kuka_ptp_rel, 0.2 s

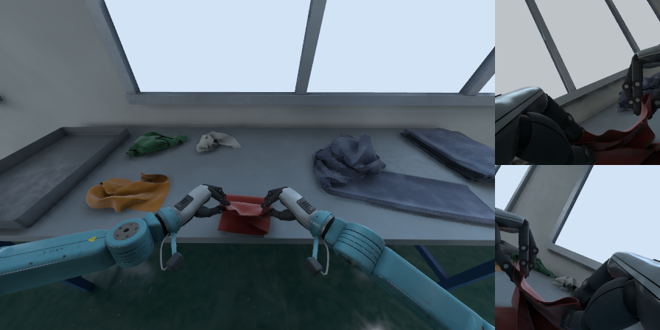R joints 24 40 -36 132 17 -32 41, 481 -54 76, 39 60 -70, 70 30 64, 0, tips 15 37 125, 20 50 126, 5 51 126. L joints 63 58 -81 131 -23 -30 102, 487 66 79, 39 -60 -70, -69 31 -65, 0, tips 15 -36 126, 22 -51 126, 3 -52 126. Torso joints 204. Base. Head 0 40. Camera 198 0 467, 77 0 -64, 0 -100 0

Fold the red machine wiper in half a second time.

R: PTP_REL {A1 4.49, A2 -0.62, A3 -0.13, A4 -0.35, A5 2.28, A6 -4.60, A7 0.43}
L: PTP_REL {A1 6.23, A2 -0.73, A3 -1.92, A4 -0.82, A5 8.56, A6 -0.64, A7 -3.21}
L: GRIP(0.0)
